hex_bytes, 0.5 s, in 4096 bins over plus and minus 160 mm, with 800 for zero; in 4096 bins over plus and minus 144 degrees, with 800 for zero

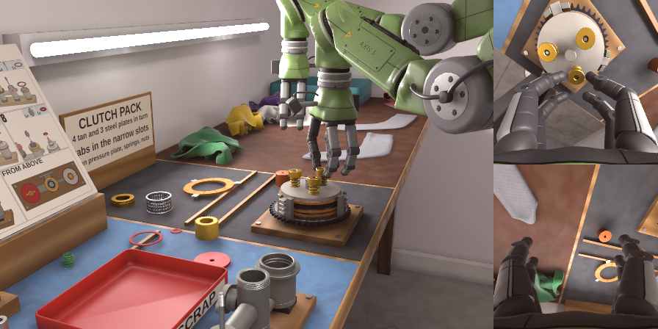R 107 251 1184, 0 100 0, -14 0 -99, 126, tips 18 -74 147, 18 74 147, -18 74 147, -18 -74 147. L 155 288 914, 0 100 0, -29 0 96, 28, tips 18 22 147, 18 -22 146, -18 -19 146, -18 19 146. Base. Camera 391, 0 29 96, 100 1 0

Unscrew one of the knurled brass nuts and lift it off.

80080080080080080000080080080080080080080080080080080080082C76E8047FD801A0AF2D8007AF7F78008588038008647F380079C7F3800800800
